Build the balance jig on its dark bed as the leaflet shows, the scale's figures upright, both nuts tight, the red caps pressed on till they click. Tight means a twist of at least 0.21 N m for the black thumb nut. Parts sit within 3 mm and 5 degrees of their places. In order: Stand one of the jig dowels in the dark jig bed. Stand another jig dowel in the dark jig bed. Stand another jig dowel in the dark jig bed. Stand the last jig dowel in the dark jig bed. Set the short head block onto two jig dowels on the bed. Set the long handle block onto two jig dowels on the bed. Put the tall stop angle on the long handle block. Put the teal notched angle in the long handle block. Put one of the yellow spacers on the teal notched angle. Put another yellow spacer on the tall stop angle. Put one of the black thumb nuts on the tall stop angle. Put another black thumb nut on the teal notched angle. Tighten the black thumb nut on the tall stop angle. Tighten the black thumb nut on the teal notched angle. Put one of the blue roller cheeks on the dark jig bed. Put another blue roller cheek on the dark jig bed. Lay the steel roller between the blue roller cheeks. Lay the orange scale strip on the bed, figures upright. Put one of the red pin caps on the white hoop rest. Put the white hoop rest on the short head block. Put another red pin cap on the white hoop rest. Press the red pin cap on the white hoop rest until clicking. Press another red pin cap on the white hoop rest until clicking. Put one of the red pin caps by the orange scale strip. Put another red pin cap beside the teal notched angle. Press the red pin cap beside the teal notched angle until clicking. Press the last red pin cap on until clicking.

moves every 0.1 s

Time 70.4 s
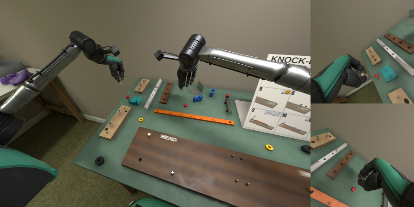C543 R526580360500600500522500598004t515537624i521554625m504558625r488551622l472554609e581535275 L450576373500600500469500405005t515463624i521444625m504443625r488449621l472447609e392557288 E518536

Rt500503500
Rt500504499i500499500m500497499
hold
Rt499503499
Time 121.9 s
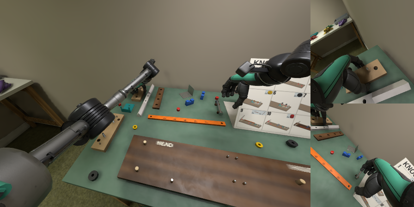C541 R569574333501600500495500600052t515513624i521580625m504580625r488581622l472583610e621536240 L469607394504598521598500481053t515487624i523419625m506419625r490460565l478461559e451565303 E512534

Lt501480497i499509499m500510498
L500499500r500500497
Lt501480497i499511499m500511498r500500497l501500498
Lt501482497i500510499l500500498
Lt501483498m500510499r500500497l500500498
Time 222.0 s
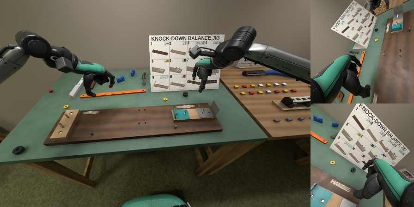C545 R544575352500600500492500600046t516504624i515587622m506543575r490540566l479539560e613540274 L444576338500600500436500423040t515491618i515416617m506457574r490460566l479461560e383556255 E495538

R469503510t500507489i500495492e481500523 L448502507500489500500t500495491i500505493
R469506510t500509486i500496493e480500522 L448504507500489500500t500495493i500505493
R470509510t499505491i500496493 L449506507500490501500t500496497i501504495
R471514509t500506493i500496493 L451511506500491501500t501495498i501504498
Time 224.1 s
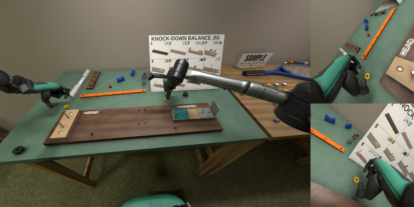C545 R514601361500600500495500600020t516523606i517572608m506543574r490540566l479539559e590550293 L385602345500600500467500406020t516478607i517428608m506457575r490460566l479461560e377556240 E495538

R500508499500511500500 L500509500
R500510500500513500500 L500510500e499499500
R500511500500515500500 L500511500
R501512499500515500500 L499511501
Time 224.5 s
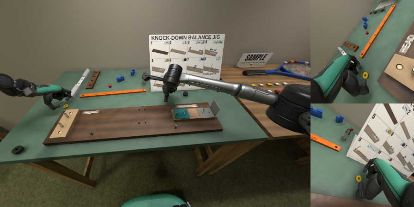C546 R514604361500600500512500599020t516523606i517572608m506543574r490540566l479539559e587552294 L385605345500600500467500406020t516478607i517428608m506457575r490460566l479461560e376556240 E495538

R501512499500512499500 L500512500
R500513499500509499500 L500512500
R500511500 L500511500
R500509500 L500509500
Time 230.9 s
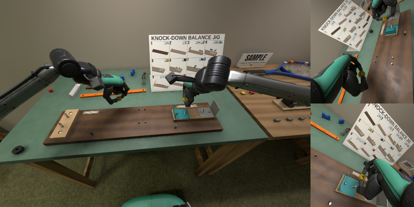C546 R532586332500600501502499600008t517530607i518562607m506544564r490542557l478541552e611543276 L464585333499600499435499424008t518470606i518437608m506456564r490458558l479458552e388562260 E495538

R506513487 L539501492500505500500
R503515491 L535502492500504500500
R501514494 L529502493501504500500
R500512496 L523502494501503499500
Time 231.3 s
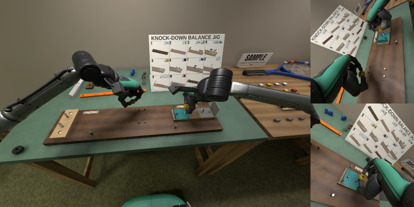C546 R533592329500600500500500600008t517530607i518562607m506544564r490542557l478541552e613545273 L478586330499600500431499428008t518470606i518437608m506456564r490458558l479458552e395564266 E495538

R500509497 L517501496500502499500
L509501498
R500501499 L503500499t500498499i501506497r499499500
hold
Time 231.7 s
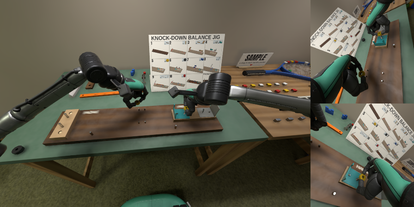C546 R533594328500600500500500600008t517530607i518562607m506544564r490542557l478541552e614545272 L481586329500600500430500429008t518470607i518438608m506456564r490458558l479458552e397565268 E495538

hold
R500501500
R500502500
R500503500
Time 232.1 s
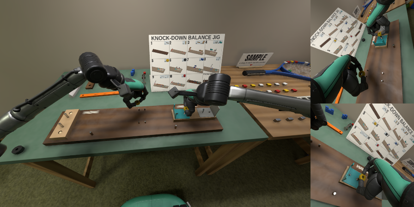C546 R533594328500600500500500600008t517530607i518562607m506544564r490542557l478541552e614545272 L481586329500600500430500429008t518470607i518438608m506456564r490458558l479458552e397565268 E495538

R500503499
hold
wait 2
R500501500
hold
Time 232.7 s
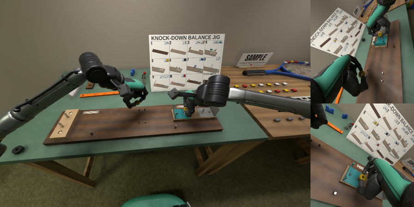C546 R533595328500600500500500600008t517530607i518562607m506544564r490542557l478541552e614546272 L481586329500600500430500429008t518470607i518438608m506456564r490458558l479458552e397565268 E495538

R499502500
hold
R499501500
hold
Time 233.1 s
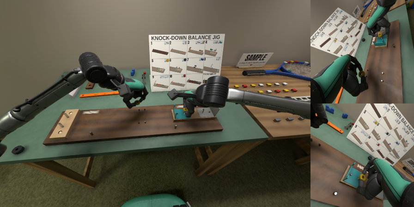C546 R533596328500600500500500600008t517530607i518562607m506544564r490542557l478541552e614546272 L481586329500600500430500429008t518470607i518438608m506456564r490458558l479458552e397565268 E495538

hold
hold
R500501500
hold
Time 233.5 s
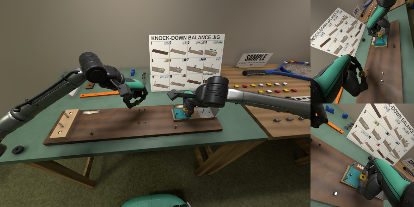C546 R533596328500600500500500600008t517530607i518562607m506544564r490542557l478541552e613546272 L481586329500600500430500429008t518470607i518438608m506456564r490458558l479458552e397565268 E495538

R500503500t500502498i501496498
R500504499
R500504499
R500504500
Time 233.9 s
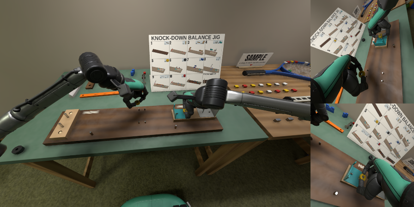C546 R533598328500600500500500600008t518531606i518562607m506544564r490542557l478541552e613547272 L481586329500600500430500429008t518470607i518438608m506456564r490458558l479458552e397565268 E495538

R500504500
R500504500
R500503500
R500503500
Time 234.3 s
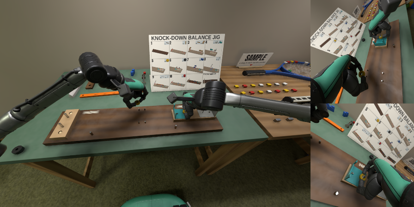C546 R533599328500600500500500600008t518531606i518562607m506544564r490542557l478541552e613547272 L481586329500600500430500429008t518470607i518438608m506456564r490458558l479458552e397565268 E495538

R500503500
hold
R500501500
hold
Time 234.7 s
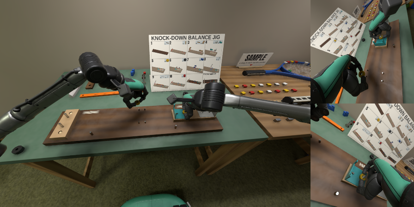C546 R533600328500600500500500600008t518531606i518562607m506544564r490542557l478541552e613548272 L481586329500600500430500429008t518470607i518438608m506456564r490458558l479458552e397565268 E495538

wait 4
R500500500t499501499i500498499
Rt500500501i500499500
Rt500499500i500501500
Rt500498500i500502500
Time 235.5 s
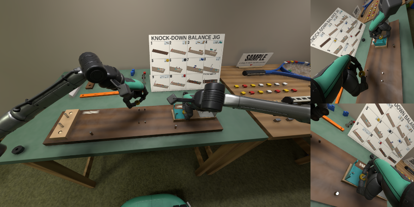C546 R533601328500600500500500600009t518530607i518563608m506544564r490542557l478541552e613548272 L481586329500600500430500429008t518470607i518438608m506456564r490458558l479458552e397565268 E495538

Rt500497501i500502500
Rt500498500
Ri500502500m500500502r500499501l500500501
Rt500500499m500499505r500500502
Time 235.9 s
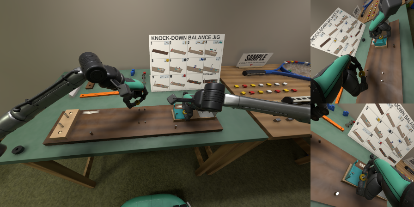C546 R533601328500600500500500600012t518527607i518565608m506544564r490542557l478541552e613548272 L481586329500600500430500429008t518470607i518438608m506456564r490458558l479458552e397565268 E495538

R500500499t499496500i499506500m500500506r500498506l500498505
Rt499494501i499506500m500500506
Rt499495500m500500505r500500504l500500503
Rr500500502l500500503
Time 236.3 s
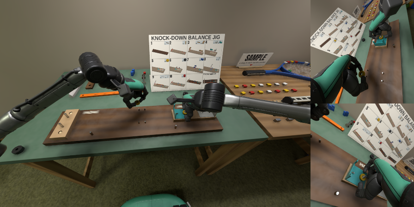C546 R533601328500600500500500600020t517522607i517571608m506544572r490540563l478539557e613548272 L481586329500600500430500429008t518470607i518438608m506456564r490458558l479458552e397565268 E495538

Rm500500502r500500502l501500502
Rm500500501r500500502
Rm500500501r500500502l501500501
Rl500500501
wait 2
R500492500
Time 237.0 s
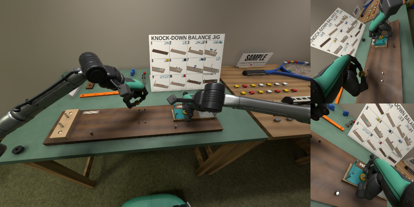C546 R533601328500600500500500600021t516522607i517572608m506544574r490540566l479539560e613548272 L481586329500600500430500429008t518470607i518438608m506456564r490458558l479458552e397565268 E495538

R500482500
R500474501501499500500
R500470503t500498500i500503500
R503472511500497500500
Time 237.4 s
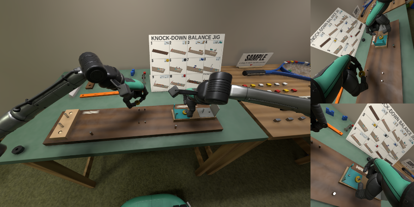C546 R533591329500600501500499600021t516521607i517572608m506544574r490540566l479539560e614545272 L481586329500600500430500429008t518470607i518438608m506456564r490458558l479458552e397565268 E495538

R506476521500495500500t500498500
R509484530500494500500t499496500i499503500
R510492534500493500500t499498500
R510495535500492501500t499495502i499505502e498496504
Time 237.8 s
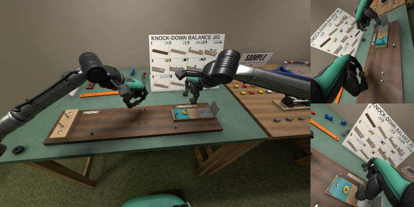C546 R536584340500600500491500600027t516518607i516576608m506544574r490540566l479539560e613543273 L481586329500600500430500429008t518470607i518438608m506456564r490458558l479458552e397565268 E495538

R510496535500493500500t500498500i500502500e497496505
R510495536501493500500t499495504i499505505
R510495535501493500500t499496504
R509497531501494500500t499495507i499505507
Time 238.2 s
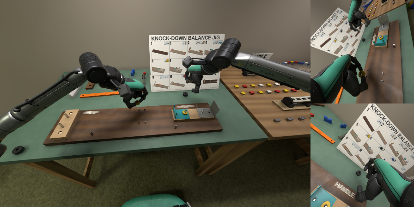C545 R541583355500600500480500598034t515513610i515581612m506544574r490540566l479539560e611542276 L481586329500600500430500429008t518470607i518438608m506456564r490458558l479458552e397565268 E495538

R508497528501494500500t500498503i500502503
R506498522501495500500t500498505i500503505
R504498515501497500500t500499503
R502499507t500499502
